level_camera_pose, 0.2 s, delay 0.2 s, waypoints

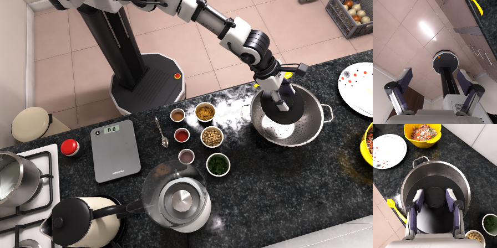R 262 672 362, 57 77 -29, -45 0 -90, 51. L 217 443 903, 0 100 0, -50 0 -87, 96. Camera 872, -7 92 39, 100 7 0
R565668341557577471455500410051 L554611476500600500450500413096

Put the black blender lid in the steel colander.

R566671340558576471455500411030
